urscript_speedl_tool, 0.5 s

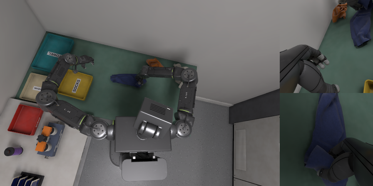R 139 1177 459, 35 89 -30, -66 46 59, 7, tips 13 27 105, 18 47 106, 3 46 105, -11 40 102, -23 41 92. L -255 1081 542, 7 100 5, -83 9 -55, 45, tips 13 -10 104, 18 -68 105, 3 -68 105, -10 -68 102, -23 -70 92. Base. Camera 1213, 10 95 30, 99 -11 0

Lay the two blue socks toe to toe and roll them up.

speedl(in_tool([-0.001, -0.017, 0.028, -0.63, 0.02, 0.07]), a=5) # right
rq_move(255) # right
set_thumb([0.000, 0.000, 0.000]) # right
set_index([0.000, 0.000, 0.000]) # right
set_middle([0.000, 0.000, 0.000]) # right
set_ring([0.000, 0.000, 0.000]) # right
set_little([0.000, 0.000, 0.000]) # right
speedl(in_tool([0.000, 0.000, 0.000, 0.00, 0.00, 0.00]), a=5) # left
rq_move(112) # left
set_thumb([0.000, 0.000, 0.000]) # left
set_index([0.000, 0.000, 0.000]) # left
set_middle([0.000, 0.000, 0.000]) # left
set_ring([0.000, 0.000, 0.000]) # left
set_little([0.000, 0.000, 0.000]) # left
set_base([0.000, 0.000, 0.000])
